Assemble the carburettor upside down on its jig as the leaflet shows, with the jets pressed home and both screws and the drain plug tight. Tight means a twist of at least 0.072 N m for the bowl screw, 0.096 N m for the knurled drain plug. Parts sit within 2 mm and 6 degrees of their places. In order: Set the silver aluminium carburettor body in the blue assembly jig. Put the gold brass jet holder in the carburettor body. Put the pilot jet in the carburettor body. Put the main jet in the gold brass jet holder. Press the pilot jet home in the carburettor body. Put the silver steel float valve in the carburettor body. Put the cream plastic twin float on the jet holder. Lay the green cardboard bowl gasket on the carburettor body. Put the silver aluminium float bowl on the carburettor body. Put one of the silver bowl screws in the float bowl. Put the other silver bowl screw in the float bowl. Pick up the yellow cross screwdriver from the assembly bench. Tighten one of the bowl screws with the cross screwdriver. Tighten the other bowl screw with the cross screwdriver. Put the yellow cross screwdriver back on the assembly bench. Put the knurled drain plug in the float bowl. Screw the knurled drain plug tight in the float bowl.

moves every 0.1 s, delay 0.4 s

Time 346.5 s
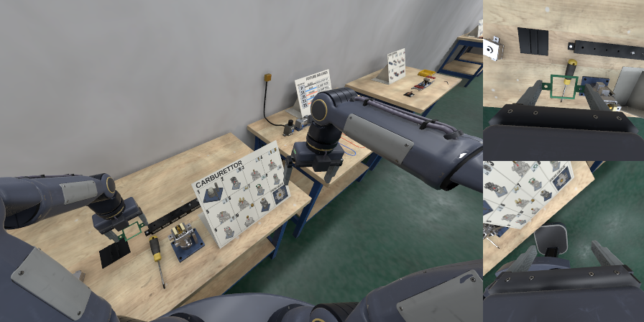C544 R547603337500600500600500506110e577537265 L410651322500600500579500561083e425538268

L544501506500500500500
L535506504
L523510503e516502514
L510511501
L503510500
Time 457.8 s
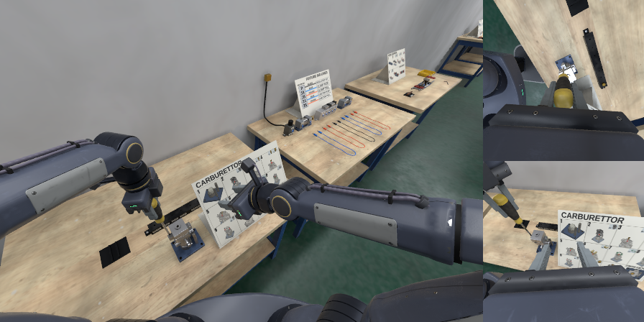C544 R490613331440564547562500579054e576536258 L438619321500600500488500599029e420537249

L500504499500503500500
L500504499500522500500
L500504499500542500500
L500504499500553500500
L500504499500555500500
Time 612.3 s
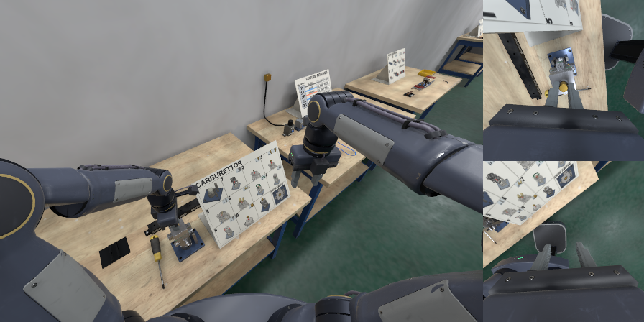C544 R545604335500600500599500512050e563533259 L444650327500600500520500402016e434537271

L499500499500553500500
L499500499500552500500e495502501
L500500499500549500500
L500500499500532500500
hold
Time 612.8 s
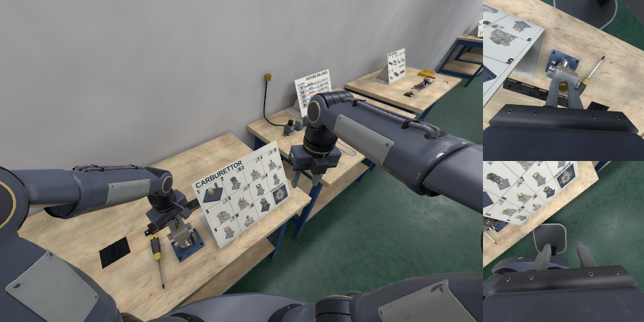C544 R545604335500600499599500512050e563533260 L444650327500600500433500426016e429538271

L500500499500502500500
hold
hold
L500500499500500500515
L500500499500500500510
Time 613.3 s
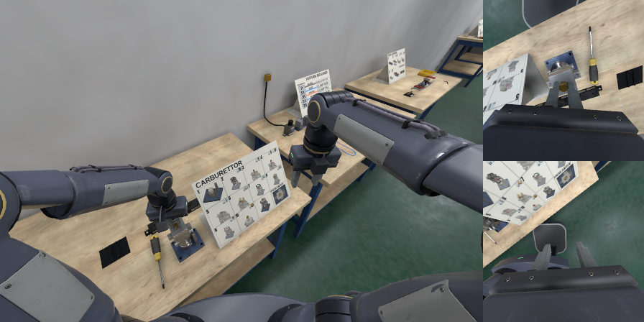C544 R545604335500600499599500512050e563533259 L444650327500600500402500482016e427539271

hold
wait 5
L500500499500478500500
L500500499500455500500
L500499499500443500500
L501499499500443500500
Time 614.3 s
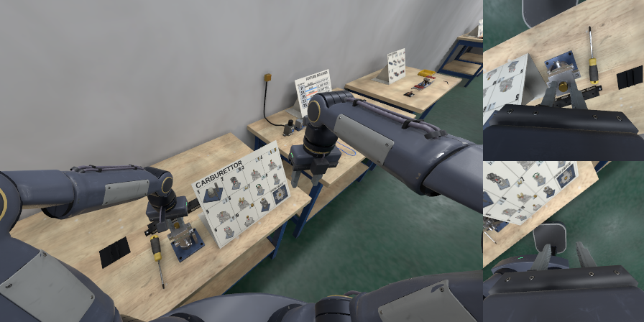C544 R545604335500600499599500512050e563533259 L444650327500600500402500482026e427539272

L500499499500444500500
L500500499500444500500e513497500
L500500499500444500500
L501499499500443500500
L500499499500443500500
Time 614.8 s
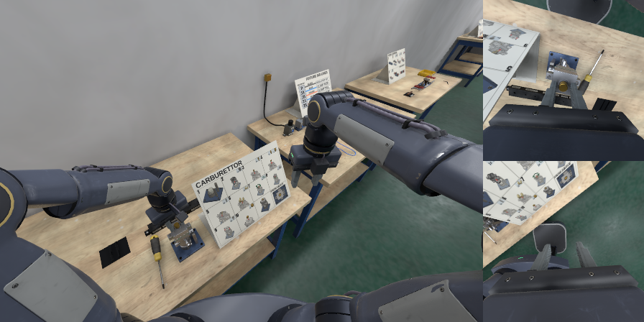C544 R545604335500600499599500512050e563533259 L444650327500600500437500423026e429538271

L500499499500443500500
L500500499500443500500
L500500499499443500500e517498501
L500500498499443500500
L501499499500444500500
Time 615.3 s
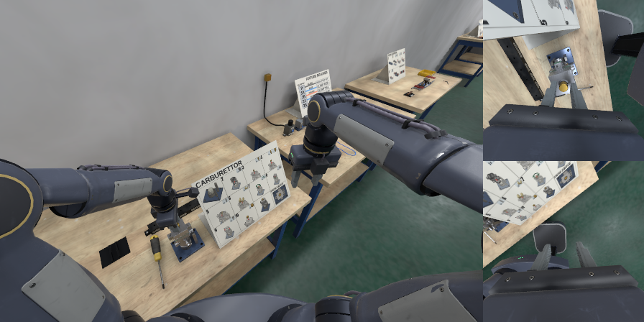C544 R545604335500600499599500512050e563533259 L444650327500600500531500405026e435537271

L500499499500443500500
L500499499500444500500e522499502
L500500499500444500500
L500500499500443500500
L500500499500444500500
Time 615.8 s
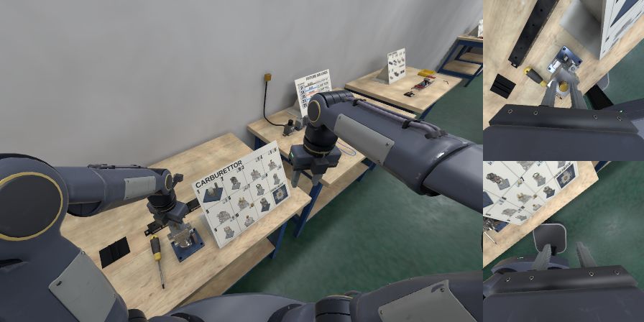C544 R545603335500600499599500512050e563533259 L444650327500600500597500476026e443536271

L500499499500444500500
L500499499500444500500
L500499499500443500500e534507504
L500500499500445501500
L500500499500444501500
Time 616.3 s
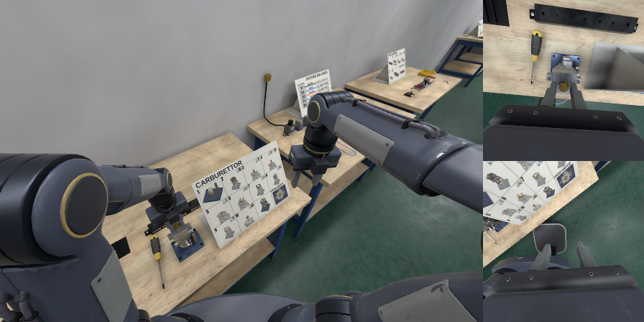C544 R545604335500600499599500512050e563533259 L444650327500600500572500569026e454536272

L500499499500444500500
L499499499501448500500
L499500499501465500500
hold
hold
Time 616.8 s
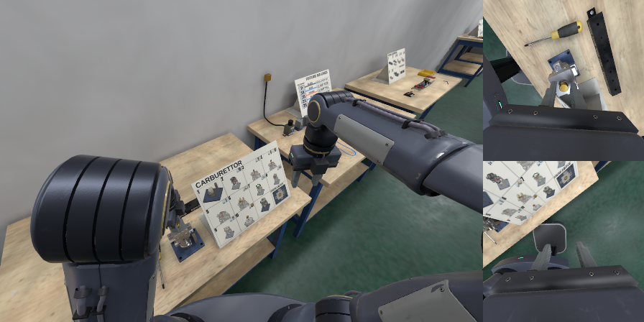C544 R545604335500600499599500512050e563533259 L444650327499600500480500598026e471540274

hold
L500499499
L500499499500500500500
hold
hold
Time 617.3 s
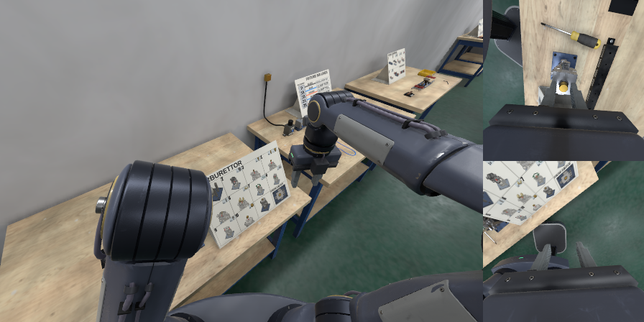C544 R545604335500600499599500512050e563533259 L444650327500600500435500576026e479543276

L499500499500500500495
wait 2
L500499499
L500499499500500500495
hold
L500499499500500500495
hold
L500499499500500500495
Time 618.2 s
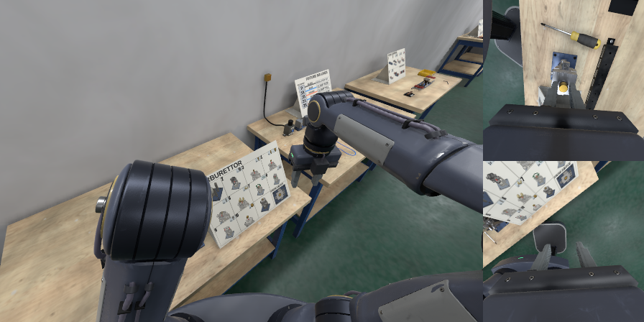C544 R545604335500600499599500512050e563533259 L444650327500600500435500576021e479543276

hold
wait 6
L500500499500521500500
L500500499500542500500
L499500498500552500500
L499500498500551499500
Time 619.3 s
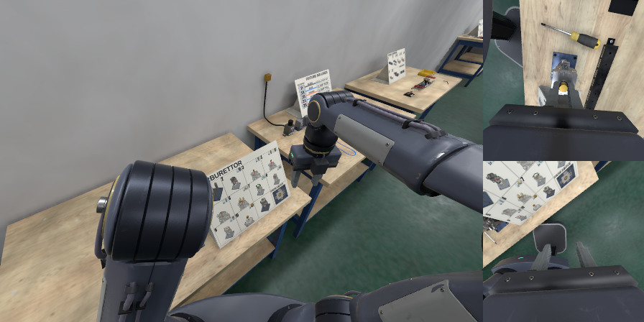C544 R545604335500600499599500512050e563533259 L444650327500600500435500576016e479543276

L500500498500553499500
L500500499500553500500
L500500499500553500500
L500500499500552500500
L500500498500552500500e478498499
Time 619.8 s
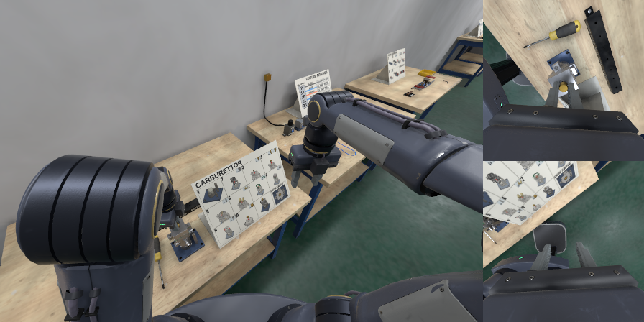C544 R545604335500600499599500512050e563533259 L444650327500600500503500600016e468538274

L500500498500552500500
L500500499500552500500
L500500499500553500500
L500500499500552500500
L500500499500552500500
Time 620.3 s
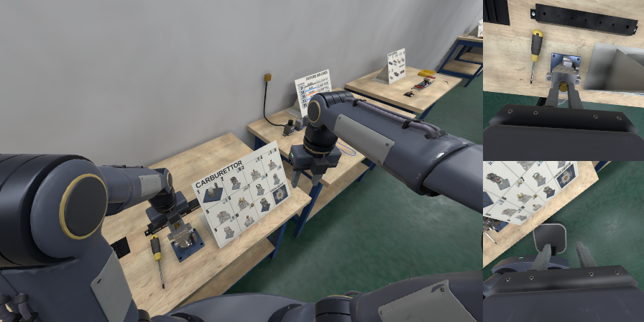C544 R545604335500600499599500512050e563533259 L444650327500600500583500556016e453536272

L500500499500552500500
L500500498500553500500
L499500498500553500500
L499500499500553500500e490502501
L500500499500552500500
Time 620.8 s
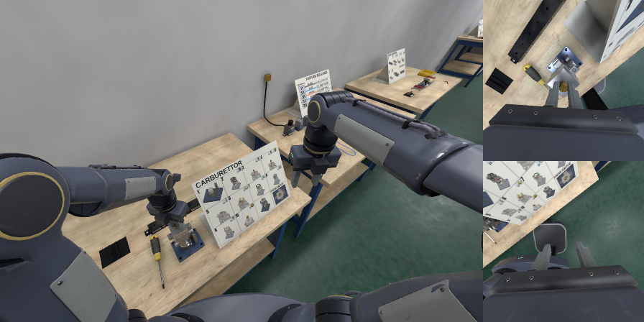C544 R545604335500600500599500512050e563533259 L444650327500600500594500467016e442536271

L500500499500553501500
L500500499500553500500
L499500499500552500500
L499500499500552500500
L500500498500552500500
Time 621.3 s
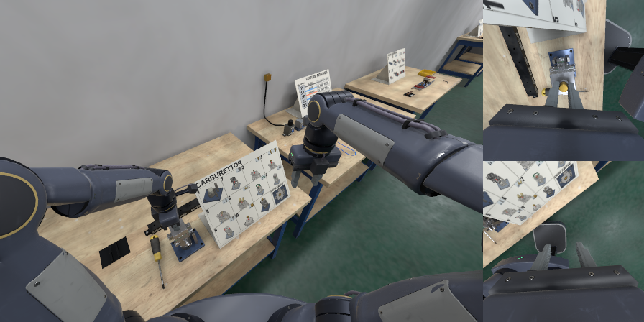C544 R545604335500600499599500512050e563533259 L444650327500600500529500404016e435537271

L500500499500553500500
L500500499500552500500
L500500499500553500500e495502501
L500500499500550500500
L500500499500532500500
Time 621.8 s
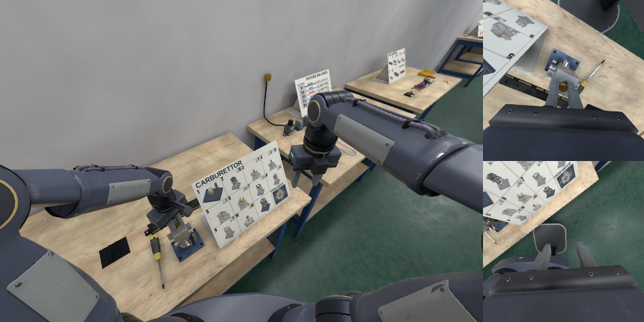C544 R545604335500600499599500512050e563533259 L444650327500600500440500420016e430538272

hold
L500500499500502500500
hold
hold
L500500499500500500515
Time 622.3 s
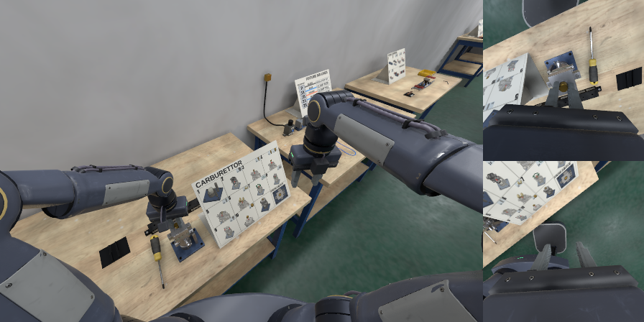C544 R545603335500600499599500512050e563533259 L444650327500600500402500482016e426539272

L500500499500500500510
hold
hold
hold
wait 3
L500500499500478500500
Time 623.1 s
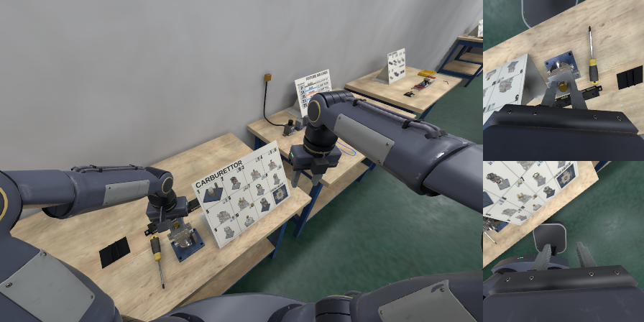C544 R545603335500600499599500512050e563533259 L444650327500600500402500482026e426539272

L500499499500455500500
L500499499500444500500
L500499499500444500500
L500500499500444500500e512497500
L500500499500442500500
L500499498500444501500
L500499498500444501500
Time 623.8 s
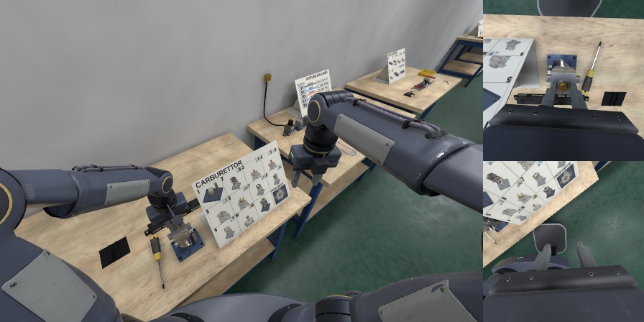C544 R545603335500600499599500512050e563533259 L444650327500600500423500437026e428538272

L500499499500444500500
L500500499500443500500
L500500499500443500500e515497501
L500500499500444500500
L500499499500443500500
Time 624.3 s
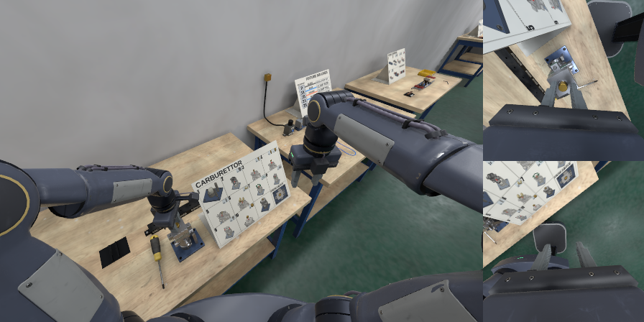C544 R545603335500600499599500512050e563533259 L444650326500600500512500401026e434537271

L500499499500444500500
L500500499500444500500
L500500499500444500500e523500502
L500500499500444500500
L500499499500443500500
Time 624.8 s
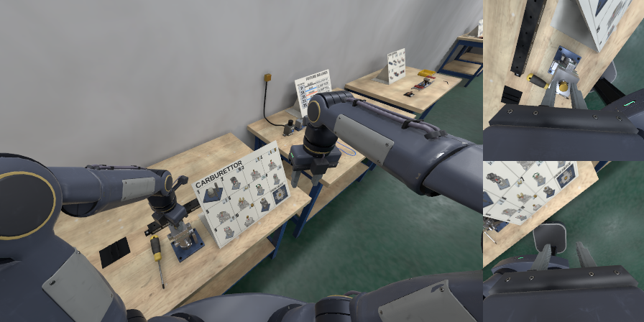C544 R545604335500600499599500512050e563533259 L444651326500600500590500457026e440536272

L500499499500443500500
L500499499500445500500
L500500499500443500500
L500500499500443500500e533506504
L500500499500443500500
